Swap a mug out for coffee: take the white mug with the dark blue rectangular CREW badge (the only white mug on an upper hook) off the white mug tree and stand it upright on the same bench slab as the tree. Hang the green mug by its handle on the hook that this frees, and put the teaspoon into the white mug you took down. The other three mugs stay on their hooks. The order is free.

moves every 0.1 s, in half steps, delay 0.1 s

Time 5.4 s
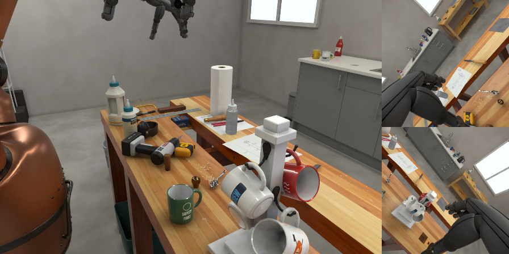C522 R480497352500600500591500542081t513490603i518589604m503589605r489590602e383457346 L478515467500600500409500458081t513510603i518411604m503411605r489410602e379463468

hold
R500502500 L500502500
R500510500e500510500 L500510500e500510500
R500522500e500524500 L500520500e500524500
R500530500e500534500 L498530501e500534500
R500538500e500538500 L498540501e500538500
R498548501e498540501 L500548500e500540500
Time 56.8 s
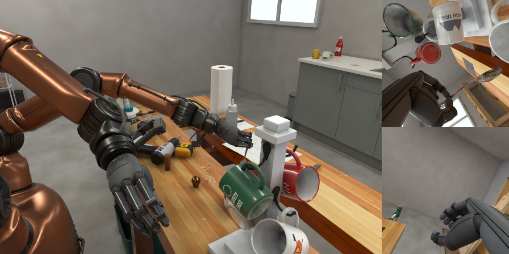C522 R483564332556573461502451413026t513520604i517559605m503558605r490559602e390509391 L538589443588537529467504594000t515472590i516456592m505462554r492465548e417549462

hold
L485502492
L467508484
L462512481
L465520482
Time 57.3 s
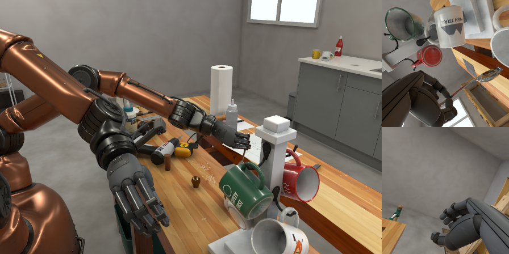C522 R483564332556573461502451413026t513520604i517559605m503558605r490559602e390509391 L535590441588537528468505594000t515472590i516456592m505462554r492465548e416546462

L475538487
L485556494
L493564498
L496562499
L496558499
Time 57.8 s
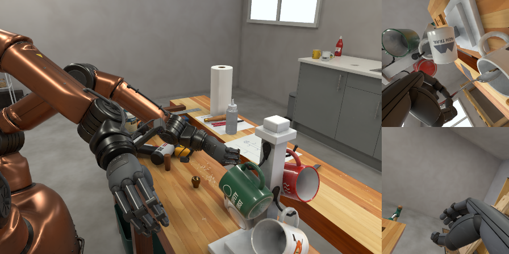C522 R483564332556573461502451413026t513520604i517559605m503558605r490559602e390509391 L529602438588537529468505594000t515472590i516456592m505462554r492465548e416545456

L497552499
L500542500i501505496
L503528501
L509514503
L516508505
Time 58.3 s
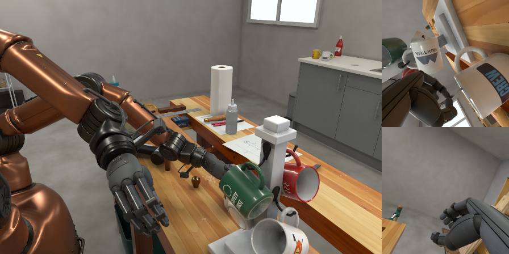C522 R483564332556573461502451413026t513520604i517559605m503558605r490559602e390509391 L529614438588537529468505594000t515472590i516456592m505462554r492465548e419551455

L519504506
L519502506t500498500i501504497
Lt500499500i500501499
L503500501t500501500i500499500
Lt500503500i500497500
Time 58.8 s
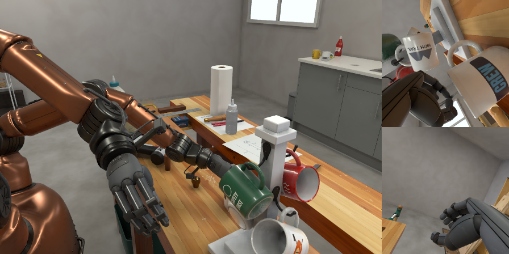C522 R483564332556573461502451413026t513520604i517559605m503558605r490559602e390509391 L533616439588537529467505594000t515472590i516456592m505462554r492465548e422556456

Lt500506500i499495500
L500498500t499513501i498483500m500500502r500501503
Lt499509501i498485500m500502504r500501504
Lt499505500m500501506r500501505
Lm500501506r500501504
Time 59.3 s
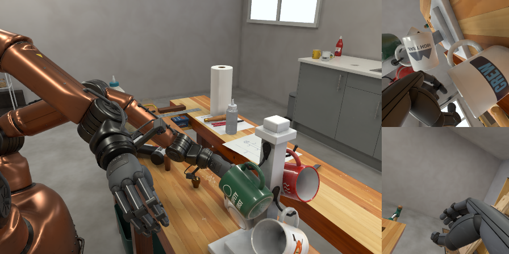C522 R483564332556573461502451413026t513520604i517559605m503558605r490559602e390509391 L533616439588537529468505594017t514482591i514443592m505463556r492465551e422556456

hold
L496496499r500500502
L479478494
L463456489t500502500i500498500
L449438492m500500501
